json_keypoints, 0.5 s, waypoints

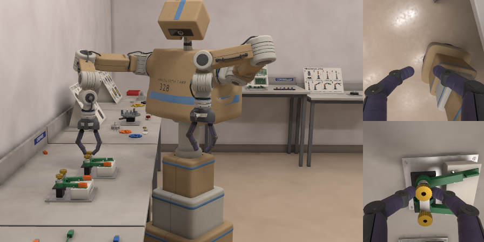R 419 -207 90, 0 0 -100, -58 81 0, 20, tips 0 -18 146, 0 18 147. L 350 341 189, -1 0 -100, 27 -96 0, 27, tips 0 22 146, 0 -22 146. Base. Camera 1618 1303 602, -75 -63 -20, -64 77 1
{"right": {"points": [419.5, -207.5, 209.9, 431.1, -223.6, 89.9, 407.9, -191.2, 89.9], "thumb": [0.0, -18.4, 145.7], "index": [0.0, 18.1, 146.6]}, "left": {"points": [351.1, 341.2, 309.3, 356.6, 318.3, 189.3, 344.1, 363.9, 189.3], "thumb": [0.0, 22.2, 145.9], "index": [0.0, -21.7, 146.3]}, "base": [0.0, 0.0, 0.000]}

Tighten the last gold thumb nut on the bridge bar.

{"right": {"points": [419.2, -207.2, 209.9, 413.3, -218.9, 89.9, 424.6, -196.2, 89.8], "thumb": [0.0, -7.0, 141.6], "index": [0.0, 2.7, 140.1]}, "left": {"points": [352.3, 341.8, 309.2, 356.5, 318.4, 189.2, 344.0, 364.5, 189.3], "thumb": [0.0, 22.9, 145.8], "index": [0.0, -21.8, 146.3]}, "base": [0.0, -0.1, 0.000]}
